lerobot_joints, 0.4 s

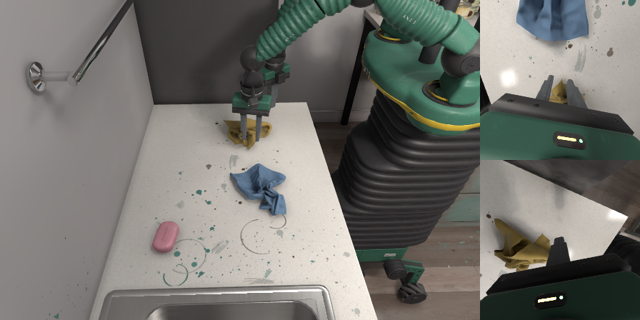R joints -17 45 -4 101 5 33 66, 496 -86 981, 0 0 -100, -83 -56 0, 0. L joints -16 56 -10 77 11 48 80, 583 110 984, 0 1 -100, 97 -23 0, 32. Torso joints 787. Base. Camera 643 957 1642, -2 -74 -67, -100 3 0
{"right_j1.pos": -17.5, "right_j2.pos": 45.1, "right_j3.pos": -4.1, "right_j4.pos": 101.4, "right_j5.pos": 5.5, "right_j6.pos": 33.4, "right_j7.pos": 66.0, "right_grip.pos": 0, "left_j1.pos": -16.2, "left_j2.pos": 56.3, "left_j3.pos": -10.3, "left_j4.pos": 77.2, "left_j5.pos": 11.1, "left_j6.pos": 47.5, "left_j7.pos": 79.6, "left_grip.pos": 29, "t1.pos": 787.4, "forward.pos": 0.0, "left.pos": 0.0, "turn_left.pos": 0.0}

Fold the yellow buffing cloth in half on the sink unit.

{"right_j1.pos": -18.5, "right_j2.pos": 43.5, "right_j3.pos": -6.0, "right_j4.pos": 104.2, "right_j5.pos": 7.9, "right_j6.pos": 32.3, "right_j7.pos": 71.3, "right_grip.pos": 0, "left_j1.pos": -17.9, "left_j2.pos": 62.1, "left_j3.pos": -10.7, "left_j4.pos": 74.0, "left_j5.pos": 12.8, "left_j6.pos": 45.0, "left_j7.pos": 84.7, "left_grip.pos": 29, "t1.pos": 787.4, "forward.pos": 0.0, "left.pos": 0.0, "turn_left.pos": 0.0}
